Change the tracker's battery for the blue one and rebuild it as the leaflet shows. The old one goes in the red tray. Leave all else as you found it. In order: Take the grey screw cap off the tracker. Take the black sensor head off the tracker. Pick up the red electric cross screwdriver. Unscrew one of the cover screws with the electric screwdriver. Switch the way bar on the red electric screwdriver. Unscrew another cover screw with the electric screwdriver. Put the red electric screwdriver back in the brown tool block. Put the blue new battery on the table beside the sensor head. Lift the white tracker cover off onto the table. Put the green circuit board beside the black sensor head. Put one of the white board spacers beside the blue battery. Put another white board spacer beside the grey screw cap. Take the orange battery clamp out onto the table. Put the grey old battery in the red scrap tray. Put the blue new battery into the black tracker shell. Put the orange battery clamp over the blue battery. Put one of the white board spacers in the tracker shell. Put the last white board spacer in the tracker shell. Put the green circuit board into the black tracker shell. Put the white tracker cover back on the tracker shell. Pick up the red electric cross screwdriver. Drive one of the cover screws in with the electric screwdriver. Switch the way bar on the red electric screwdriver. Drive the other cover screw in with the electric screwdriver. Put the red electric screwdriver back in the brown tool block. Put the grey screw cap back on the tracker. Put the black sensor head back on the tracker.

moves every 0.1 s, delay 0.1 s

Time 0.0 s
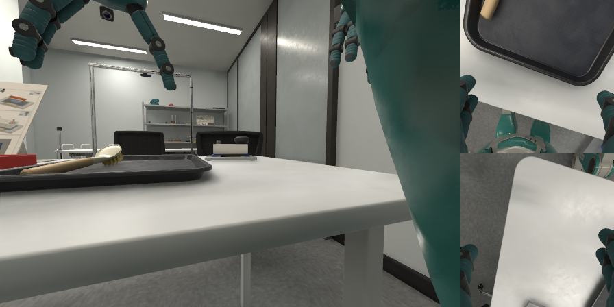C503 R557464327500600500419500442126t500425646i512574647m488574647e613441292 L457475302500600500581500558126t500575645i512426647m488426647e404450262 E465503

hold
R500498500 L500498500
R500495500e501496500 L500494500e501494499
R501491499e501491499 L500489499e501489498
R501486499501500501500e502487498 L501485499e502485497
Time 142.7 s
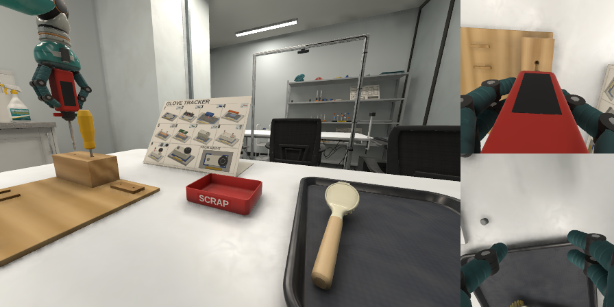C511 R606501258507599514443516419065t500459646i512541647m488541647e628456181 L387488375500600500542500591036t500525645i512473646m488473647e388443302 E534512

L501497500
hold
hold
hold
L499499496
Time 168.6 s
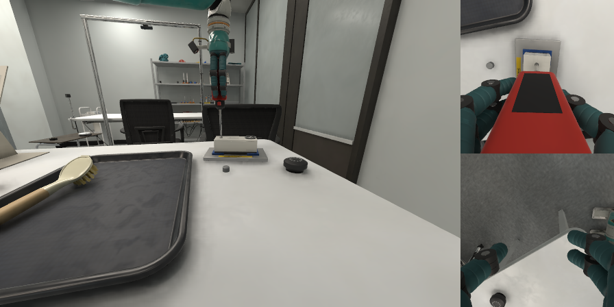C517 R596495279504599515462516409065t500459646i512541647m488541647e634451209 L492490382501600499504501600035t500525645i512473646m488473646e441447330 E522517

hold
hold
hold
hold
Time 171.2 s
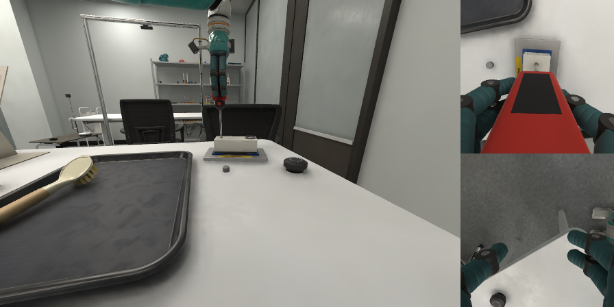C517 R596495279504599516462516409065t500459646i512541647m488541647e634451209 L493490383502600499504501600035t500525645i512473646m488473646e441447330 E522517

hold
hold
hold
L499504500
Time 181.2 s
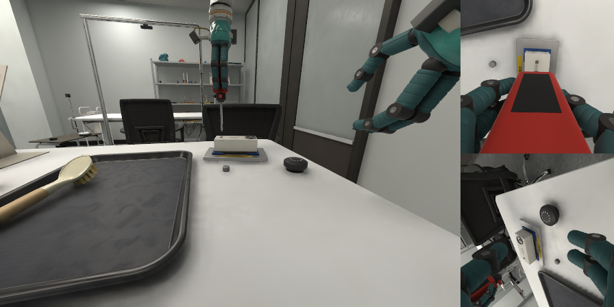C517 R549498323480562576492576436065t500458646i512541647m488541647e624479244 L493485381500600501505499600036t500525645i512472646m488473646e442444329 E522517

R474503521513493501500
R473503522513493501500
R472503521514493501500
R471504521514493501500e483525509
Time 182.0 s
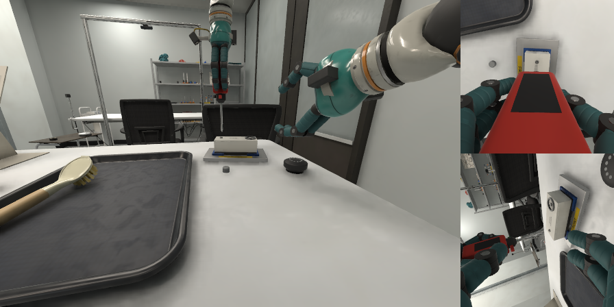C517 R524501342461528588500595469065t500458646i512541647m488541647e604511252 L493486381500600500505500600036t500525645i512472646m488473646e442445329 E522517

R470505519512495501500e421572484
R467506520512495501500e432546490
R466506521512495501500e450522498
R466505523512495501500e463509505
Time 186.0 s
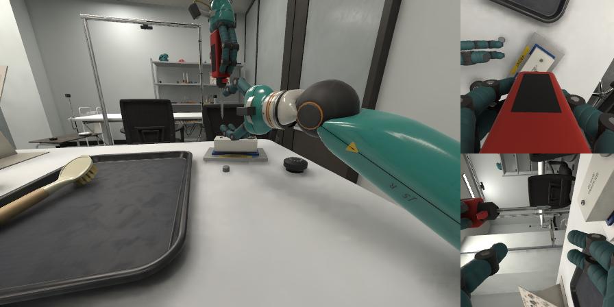C517 R498502356446505584503600496065t500458646i512541647m488541647e570530252 L494475379500600500452500588036t500525645i512472646m488473646e444439328 E522517

hold
R501499499
R502498498501499499500
R504496495502497498500e518493502
R506493490504495497500
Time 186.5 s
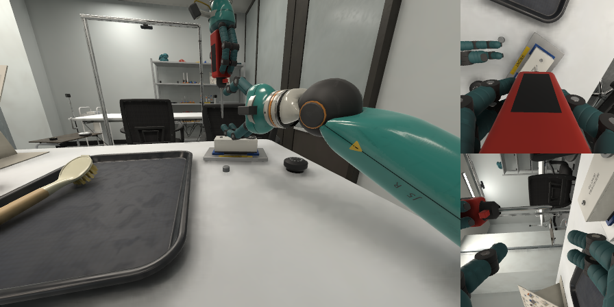C517 R499501355444504583504600498065t500458646i512541647m488541647e574529253 L494475379500600500452500588036t500525645i512472646m488473646e444439328 E522517

R508492486504493495500e537483503
R511494484504492494500e544477503
R513495483503492494500e545473501
R513498482502493495500e541473499
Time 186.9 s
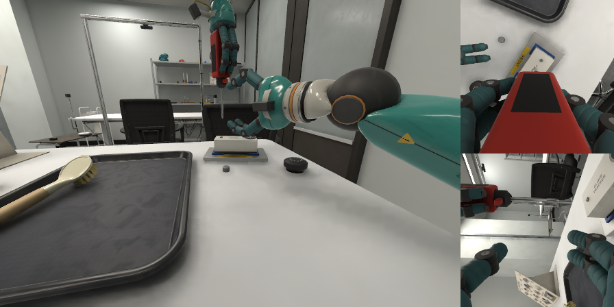C517 R503499349436504577512599504065t500458646i512541647m488541647e590521253 L494475379500600500452500588036t500525645i512472646m488473646e444439328 E522517

R512498483501494495500
R511500486500495496500
R509500490500496497500
hold
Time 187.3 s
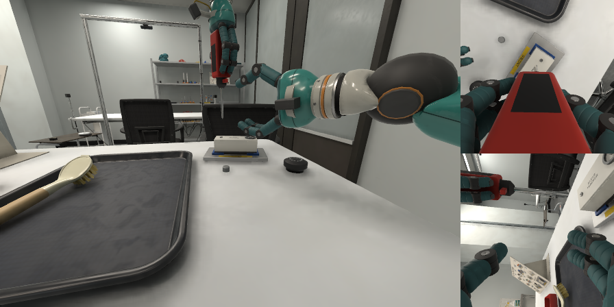C517 R508498342431508572517598506065t500458646i512541647m488541647e602512252 L494475379500600500452500588036t500525645i512472646m488473646e444439328 E522517

R501500499
hold
hold
Re502496501
R499500500499499500500
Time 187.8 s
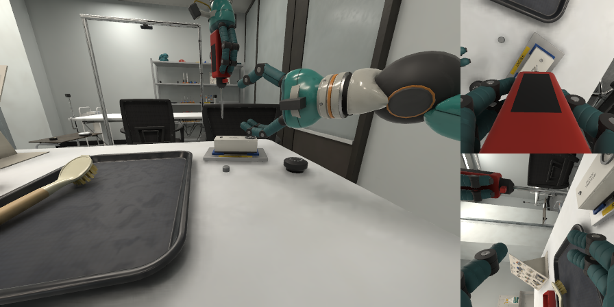C517 R508498342431508572518598506065t500458646i512541647m488541647e603511252 L494475379500600500452500588036t500525645i512472646m488473646e444439328 E522517

R496500500498498499500
R493501501496497498500
R492501502494496497500
R492502503492496497500e506468518
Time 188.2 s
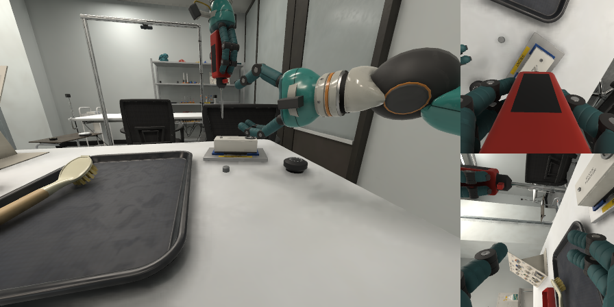C517 R506499342429512569519598503065t500458646i512541647m488541647e605505256 L494476379500600500452500588036t500525645i512472646m488473646e444439328 E522517

R493502504490496496500
R497501506489497495500e506455520
R503499508489499494500
R508497510489501494500e504451514
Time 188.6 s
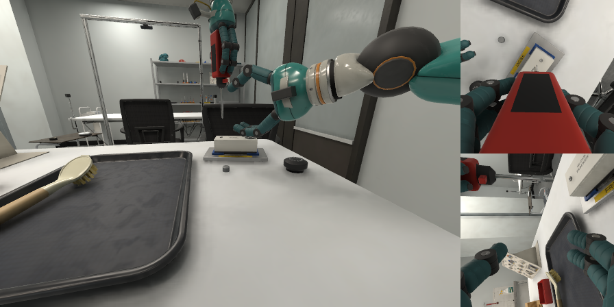C517 R504500344427526563526596490065t500458646i512541647m488541647e607487264 L494475379500600500452500588036t500525645i512472646m488473646e444440328 E522517

R511495511490502495500e503451511
R514493511491504496500e502456507
R514493509492504496500
R511493507495503497500e500474502
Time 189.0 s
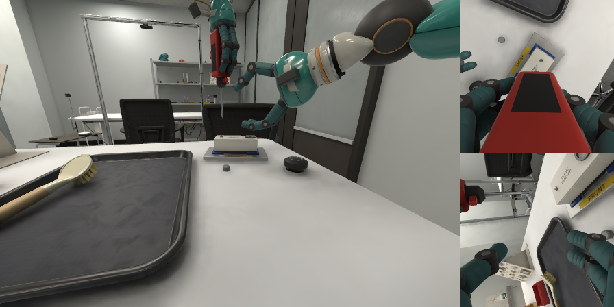C517 R509497349432540561531592475065t500458646i512541647m488541647e608469267 L494475379500600500452500588036t500525645i512472646m488473646e444439328 E522517

R508496504497503498500
R503498502
hold
hold
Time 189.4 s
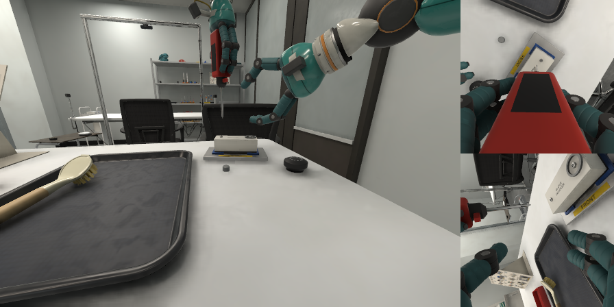C517 R512496351435544561532590470065t500458646i512541647m488541647e608465267 L494475379500600500452500588036t500525645i512472646m488473646e444439328 E522517

R499500501t500498500i500502500m500501500
R499500502t500495500i500504500m500504500
R497499505t500487500i500512500m500512500
R496499507t500496500i500504500m500504500
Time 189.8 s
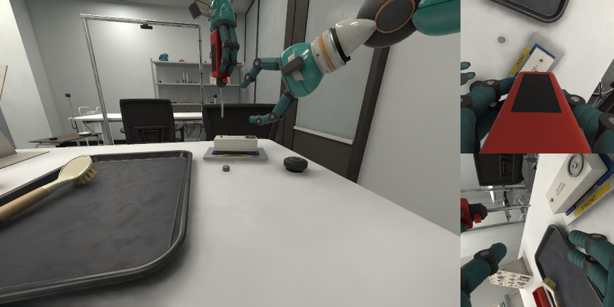C517 R512496352434544561532590470071t500455646i512543647m488543647e607465268 L494475379500600500452500588036t500525645i512472646m488473646e444439328 E522517

R495500508t500492500i500509500m500509500e493495506
R495500509t500497500i500504500m500504500
R495499509t500488500i500512500m500512500
R495499510t500488500i500511500m500511500
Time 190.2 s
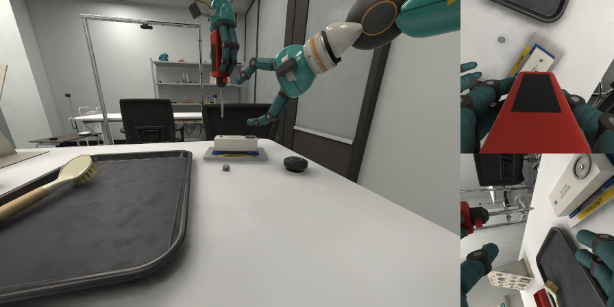C517 R510496355434544561532590470088t500447646i512552647m488552647e604463271 L494475379500600500452500588036t500525645i512472646m488473646e444439328 E522517

R495499510t500491499i500509499
R495500509
R496500507
R497501505
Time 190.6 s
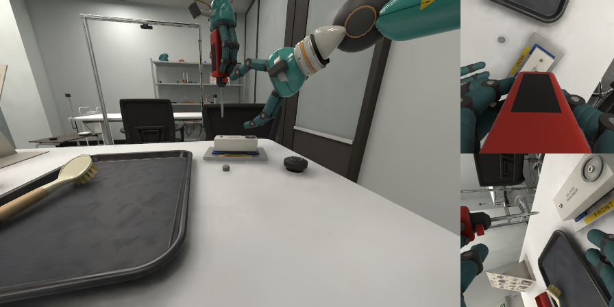C517 R508496359434544561532590470108t500437646i512562647m488562647e600463273 L494475379500600500452500588036t500525645i512472646m488473646e444439328 E522517

R499500504
R499500502
hold
R500500500
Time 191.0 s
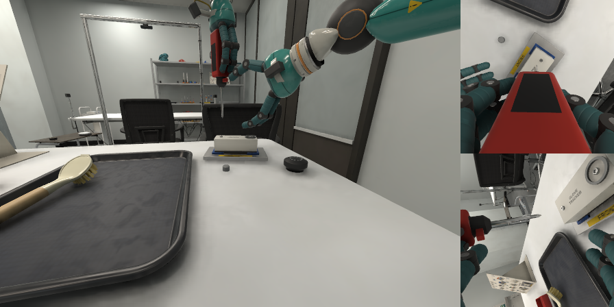C517 R507496361434544561532590470109t500436645i512563646m488562647e599463274 L494475379500600500452500588036t500525645i512472646m488473646e444439328 E522517

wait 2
R500500501
R499500502
R497500503
R497500504
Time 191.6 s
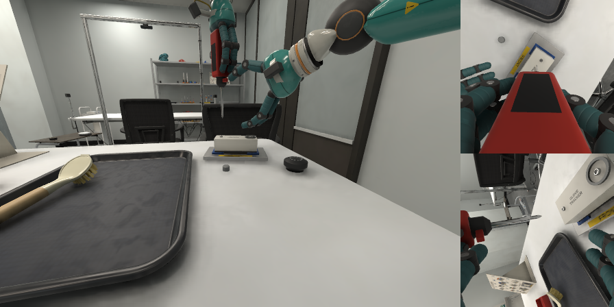C517 R506496362434544561532590470109t500436645i512563646m488562647e598463274 L494475379500600500452500588036t500525645i512472646m488473646e444439328 E522517

R497501504
R497501504
R498501504
R498500503
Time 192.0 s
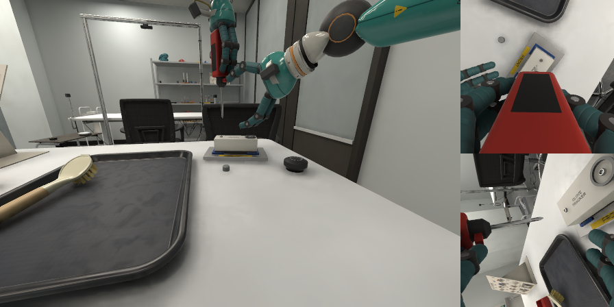C517 R505496364434544561532590470109t500436645i512563646m488562647e597464276 L494475379500600500452500588036t500525645i512472646m488473646e444439328 E522517

R498500502
R498500502
R499500502
R499500502
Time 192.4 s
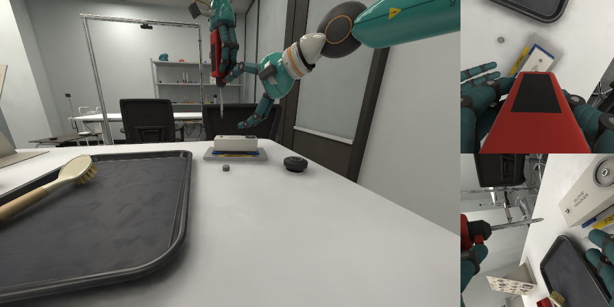C517 R505496364434544561532590470109t500437645i512563646m488562647e596464276 L493475379500600500452500588036t500525645i512472646m488473646e444439328 E522517

R499500502
R498500502
R498499502
R499499502
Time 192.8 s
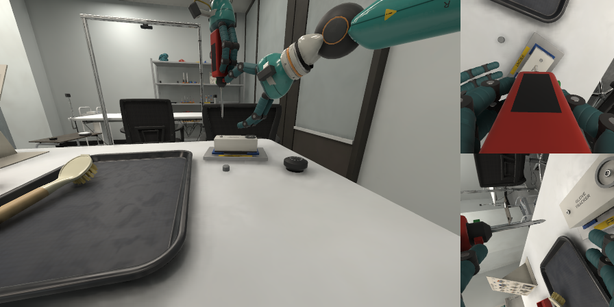C517 R504496365434544561532590470109t500436645i512563646m488562647e595464277 L494475379500600500452500588036t500525645i512472646m488473646e444439328 E522517

hold
R499500501
R499500502
R499500502
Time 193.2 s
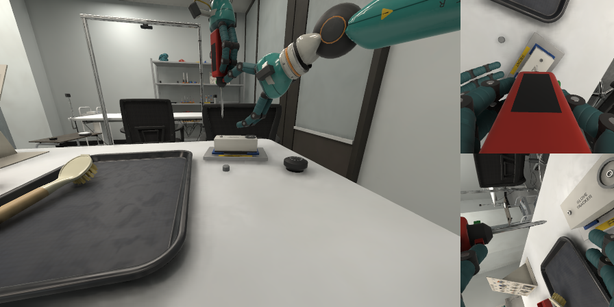C517 R504496366434544561532590470109t500436645i512563646m488562647e594464277 L494475379500600500452500588036t500525645i512472646m488473646e444439328 E522517

R499500502 L500499499
R499500502
R499500502
R499500502
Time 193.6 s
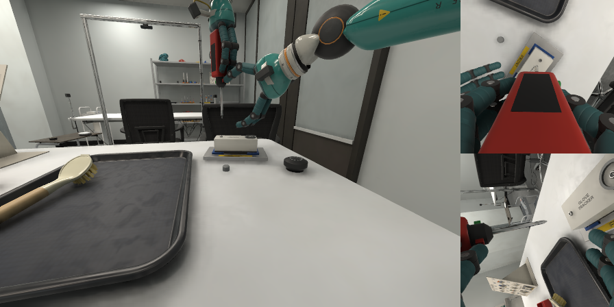C517 R503496367434544561532590471108t500437645i512563646m488562647e594464277 L493475379500600501452499588036t500525645i512473646m488473646e444439328 E522517

R499500503
R499500503
R500500500500500500500t500498500 L500499500500500500500
hold
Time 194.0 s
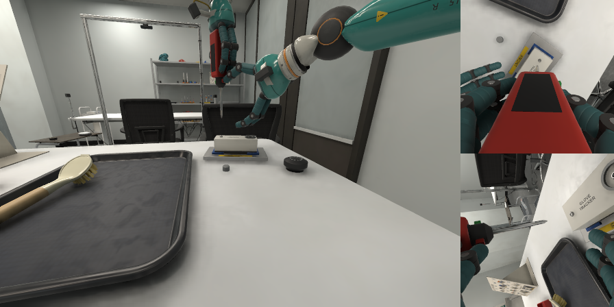C517 R503496367434543562532590472108t500437645i512563646m488562647e594465277 L493475380500600501452499588036t500526645i512473646m488473646e444439328 E522517

hold
R500500500499500500500
Rt500501500
hold
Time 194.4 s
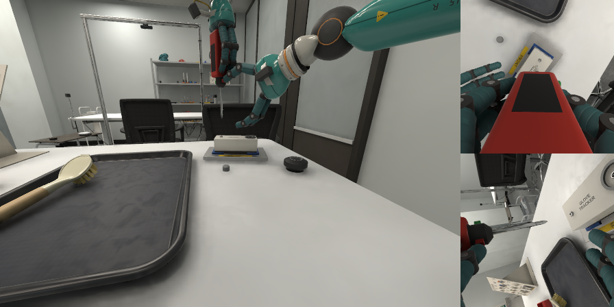C517 R503496367434543561532590471110t500435645i512563646m488562647e594465277 L493475380500600501452499588036t500526645i512473646m488473646e444439328 E522517

hold
R501500498
R503500495
R505500492
R505499489499500500500
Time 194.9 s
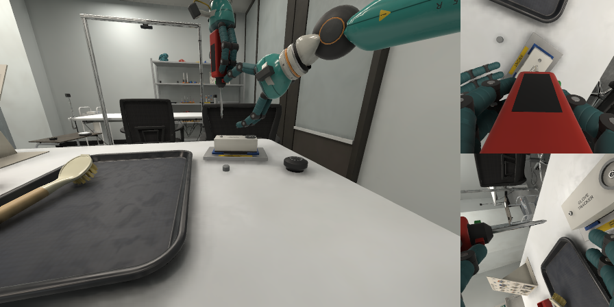C517 R504496366434543561532590471109t500436645i512563646m488562647e596465276 L493475380500600501452499588036t500526645i512473646m488473646e444439328 E522517

R507499487
R508500485
R508500484
R507500485
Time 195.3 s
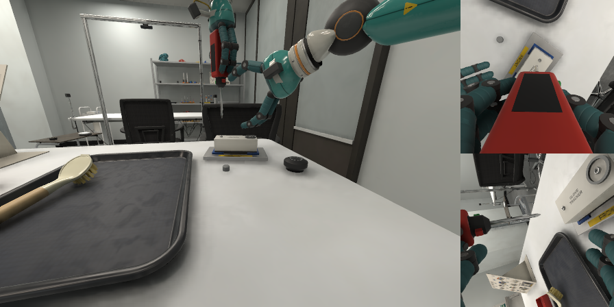C517 R507496360434544561532590470109t500436645i512563646m488562647e601464273 L493475380500600501452499588036t500526645i512473646m488473646e444439328 E522517

R506500487
R505500490
R502500494
hold
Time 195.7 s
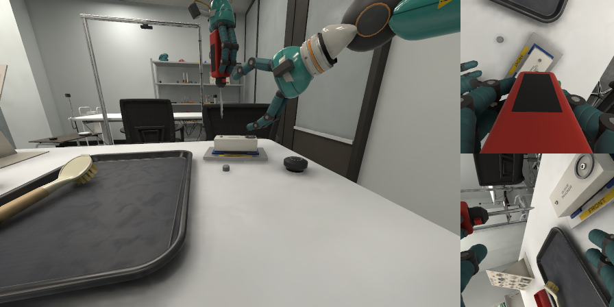C517 R510496355434544561532590470109t500436645i512563646m488562647e605465270 L493475380500600501452499588036t500526645i512473646m488473646e444439328 E522517

hold
R501500500
R502500500
R506500499500501498500
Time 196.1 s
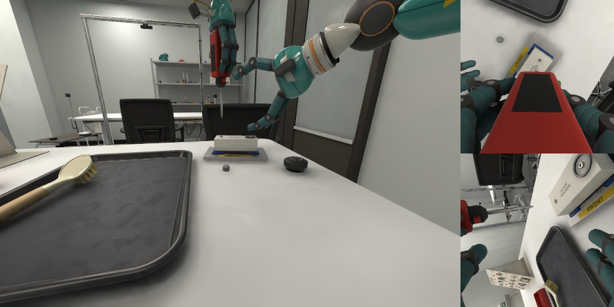C517 R510496354434544561532590470109t500436645i512563646m488562647e605465270 L493475380500600501452499588036t500526645i512473646m488473646e444439328 E522517

R514500499500501495500e506489495
R524499499501502493500
R533498498500502490500e512479488
R542497496499503488500e515474484
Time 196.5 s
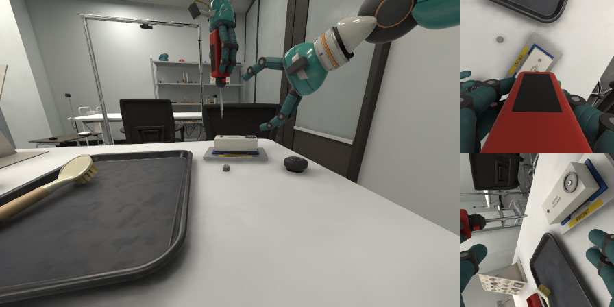C517 R520496354441550563541586469109t500436645i512563646m488562647e609459266 L493475380500600501452499588036t500526645i512473646m488473646e444439328 E522517

R551495494499504486500e517470479
R559495489498505485500e519470473 Le501499500
R564489485497505485500e519467468
R568492478495505485500e519470463
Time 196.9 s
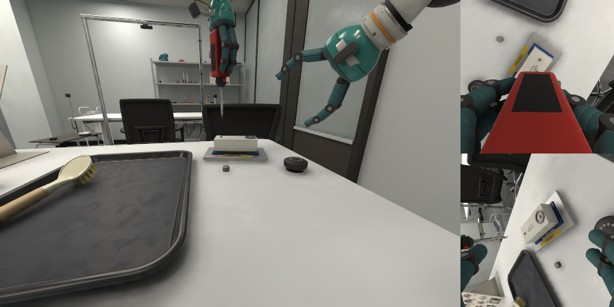C517 R545494350457563565556575464109t500436645i512563646m488562647e617446254 L493476379500600501452499588036t500526645i512473646m488473646e444439328 E522517

R569486473495505487500e519470457
R569488465493506488500e518474452
R564487459492505491500e515478449
R559489453491504494500e514485446
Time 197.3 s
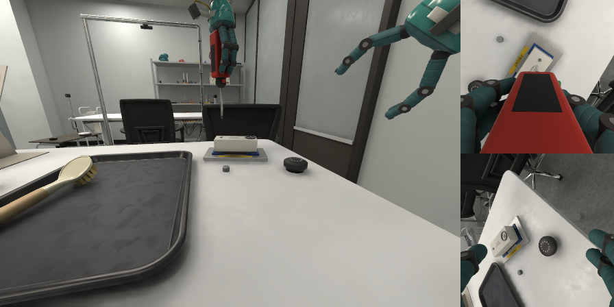C517 R575489335474575561564561453109t500436645i512563646m488562647e625435234 L493476380500600501452499588036t500526645i512473646m488473646e444439328 E522517

R550490449492503497500e512491446
R541493447492502499500e510496445
R530497446492501502500
R520499449493499505500e505509451
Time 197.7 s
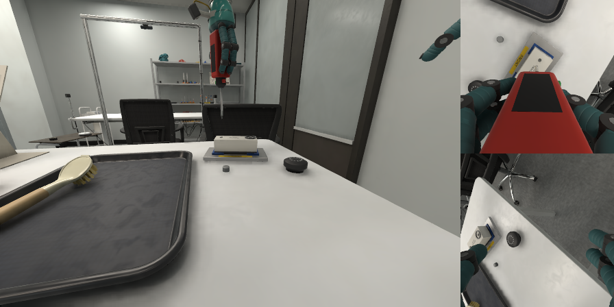C517 R593487312477581554563554444109t500436645i512563646m488562647e630434210 L493476380500600501452499588036t500526645i512473646m488473646e443439328 E522517

R511499452494497507500
R503500457496496509500
R499501463497496509500
R495501469498495508500
